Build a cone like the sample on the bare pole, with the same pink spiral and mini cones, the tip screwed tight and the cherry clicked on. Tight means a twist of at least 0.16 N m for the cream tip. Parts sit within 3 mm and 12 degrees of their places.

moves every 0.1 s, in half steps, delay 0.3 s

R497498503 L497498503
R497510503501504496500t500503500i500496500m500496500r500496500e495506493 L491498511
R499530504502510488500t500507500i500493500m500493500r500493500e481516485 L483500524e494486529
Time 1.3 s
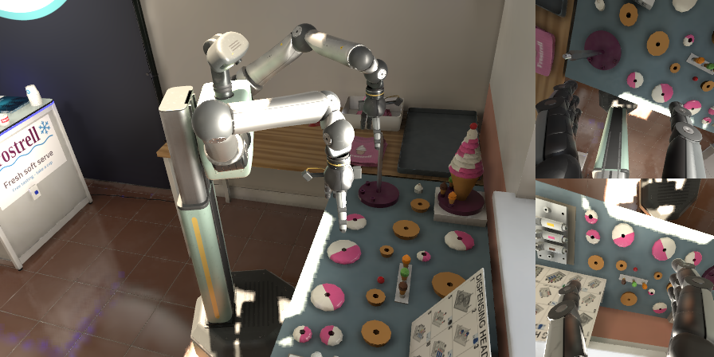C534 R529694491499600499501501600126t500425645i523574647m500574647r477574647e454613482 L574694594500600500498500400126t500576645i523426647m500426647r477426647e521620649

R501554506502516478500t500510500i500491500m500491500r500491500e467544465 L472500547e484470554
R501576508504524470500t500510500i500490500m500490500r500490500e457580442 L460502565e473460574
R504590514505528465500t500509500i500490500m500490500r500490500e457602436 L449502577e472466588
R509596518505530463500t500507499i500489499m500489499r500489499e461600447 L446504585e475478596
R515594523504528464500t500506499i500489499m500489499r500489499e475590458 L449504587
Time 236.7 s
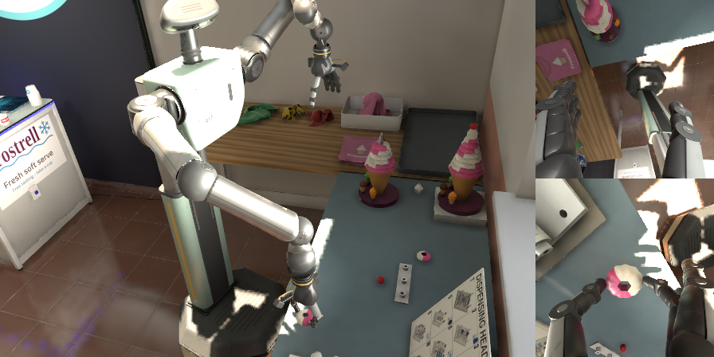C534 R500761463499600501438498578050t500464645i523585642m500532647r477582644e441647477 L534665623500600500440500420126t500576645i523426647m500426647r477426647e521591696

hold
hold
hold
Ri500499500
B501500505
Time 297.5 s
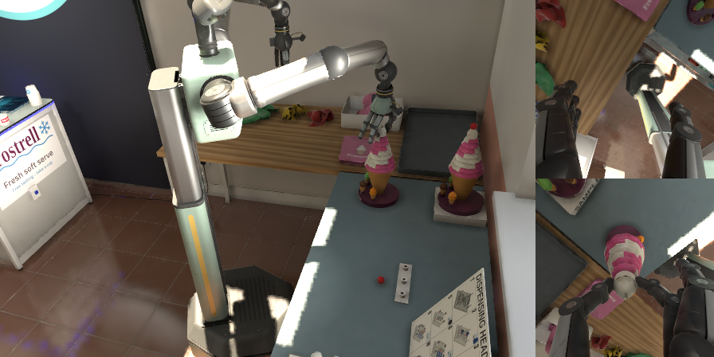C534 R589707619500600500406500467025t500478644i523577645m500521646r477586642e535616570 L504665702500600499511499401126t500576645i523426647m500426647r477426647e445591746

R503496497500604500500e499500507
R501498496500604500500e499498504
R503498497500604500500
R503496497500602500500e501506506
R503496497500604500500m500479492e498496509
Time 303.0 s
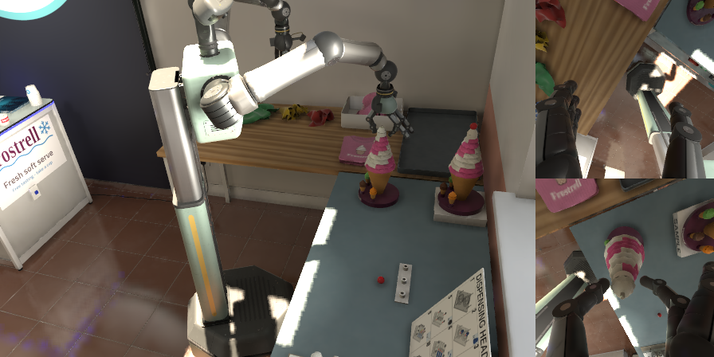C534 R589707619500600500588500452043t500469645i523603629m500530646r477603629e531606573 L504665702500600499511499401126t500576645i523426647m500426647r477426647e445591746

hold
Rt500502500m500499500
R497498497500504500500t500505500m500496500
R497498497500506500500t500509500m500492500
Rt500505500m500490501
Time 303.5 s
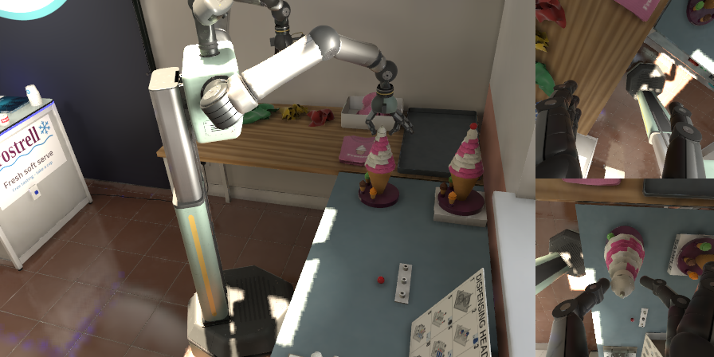C534 R589707619500600500597500477043t500469645i523603629m500530646r477603629e529603575 L504665702500600500511500401126t500576645i523426647m500426647r477426647e445591746

R497498497501504498500t500502500m500496500
R498498496501504498500t500499500m500496500
R500498497500506500500t500505499i500499501m500496498r500499501
R498500499500518500500t500510497i500495504m500488496r500495505
R498500499500536500500t500515495i500494505m500482493r500494505
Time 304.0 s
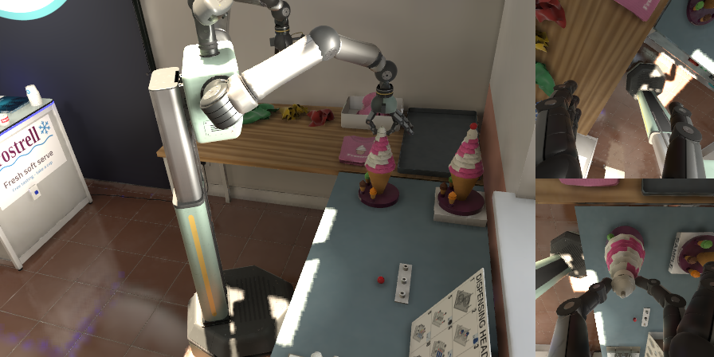C534 R589707619500600500596500473030t500474645i523603629m500522647r477603629e529603574 L504665702500600499511499401126t500576645i523426647m500426647r477426647e445591746

R500498497500564500500i500494505r500494505
R500498497500590500500t500514496i500494505r500494505
R500498497502602501500i500494505r500494505
R500496497502602501500i500493505r500493505e516538493
R501496498500604500500i500493504m500483494
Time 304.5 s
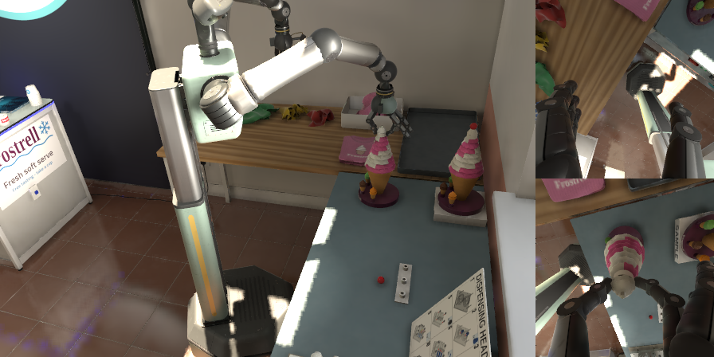C534 R589707619500600500579500439026t500475645i523597634m500519646r477597634e531606573 L504665702500600500511500401126t500576645i523426647m500426647r477426647e445591746

R501496498500604500500
R501496498500604500500i500495503r500496502
R503496497499604502500i500493504r500496502
R503498497499604502500t500512496m500482493r500496502e502516507
R503498497500606500500r500495503e499502504
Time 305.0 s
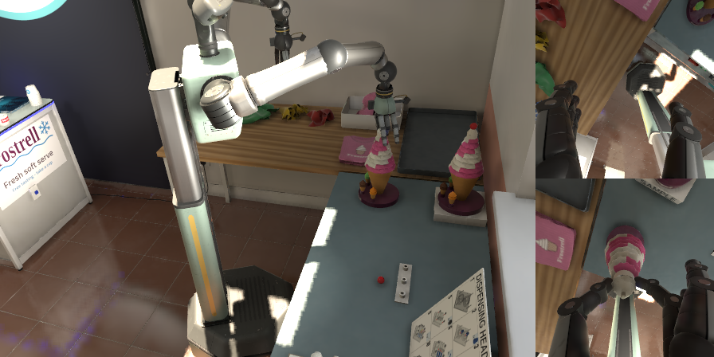C534 R588707619500600500494500400026t500476645i523587640m500520646r477589640e534614570 L504665702500600500511500401126t500576645i523426647m500426647r477426647e445591746

R503496497500606500500
R503496497500604500500e501506506
R504498495500604500500e499498504
R501496496500602500500e499498507
R501496496500604500500e499500504
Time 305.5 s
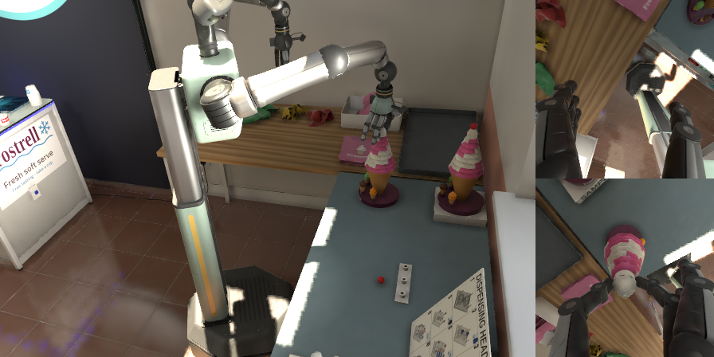C534 R588707619499600500413499450026t500477644i523581644m500521646r477582644e535617570 L504665702500600499511499401126t500576645i523426647m500426647r477426647e445591746

R501496496500604500500e499500507
R501496496500602500500e499500507
R501496496500606500500
R501496496500606500500e502508507
R501496496499604502500e497496510
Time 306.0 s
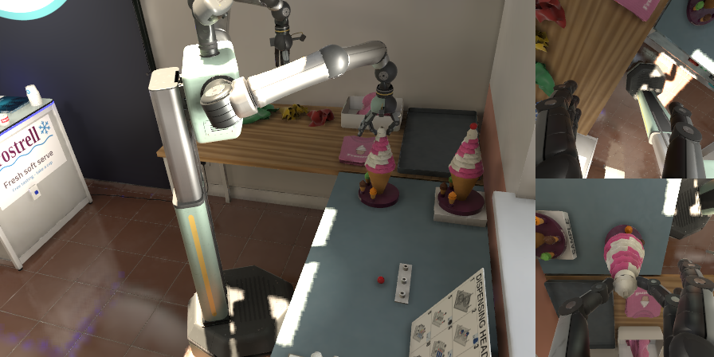C534 R588707619499600500410499543026t500478644i523581644m500522646r477581644e535616570 L504665702500600499511500401126t500576645i523426647m500426647r477426647e445591746

R501496496497604500500e495494512
R501496496498604499500e499500507
R501496496500604500500e501504506
R501496496500602500500i500499500m500479492e498498509
R501496496500604500500
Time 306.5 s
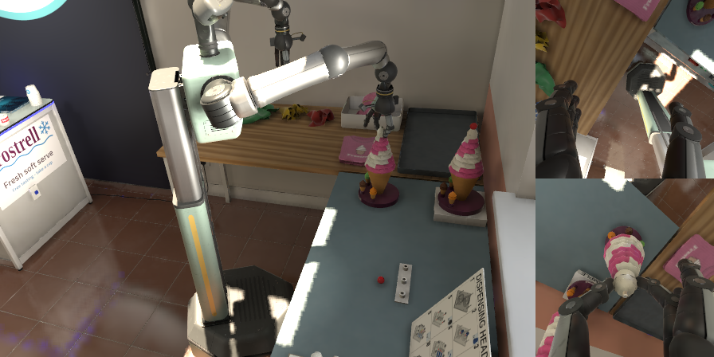C534 R588707619500600500486500599026t500478644i523581644m500521646r477581644e535616570 L504665702500600500511500401126t500576645i523426647m500426647r477426647e445591746

R501496496500602500500i500498500e501506506
R501496496500602500500e498498509
R501496496500604500500e499500507
R499496494500606500500i500499501m500482493e501504506
R499496494499598502500
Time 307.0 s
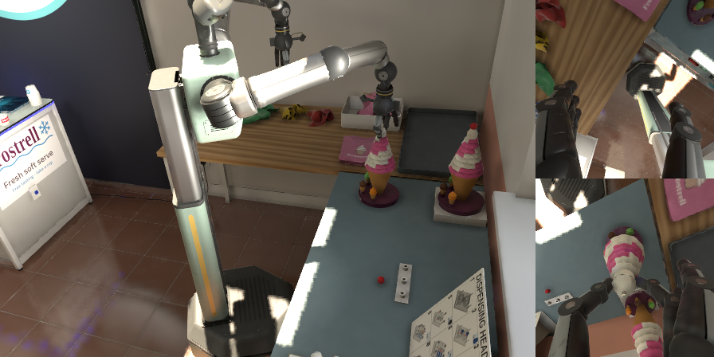C534 R589707619500600500574500567026t500476645i523579645m500520646r477581644e535616570 L504665702500600499511499401126t500576645i523426647m500426647r477426647e445591746

R499496494500560500500
R498496496500522500500
hold
hold
R498496496501496498500t500510497m500487495
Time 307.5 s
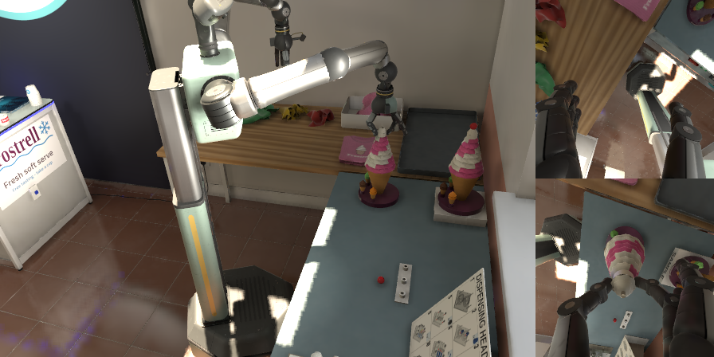C534 R589707619500600500600500498026t500476645i523578645m500519646r477581644e535618569 L504665702500600499511499401126t500576645i523426647m500426647r477426647e445591746

R498496496501492498500t500503499m500495499
R498496496500482500500t500499500m500501500
R498496496500468500500
R498496496500438500500m500501500
R498498496501410498500t500499500m500501500e493476512
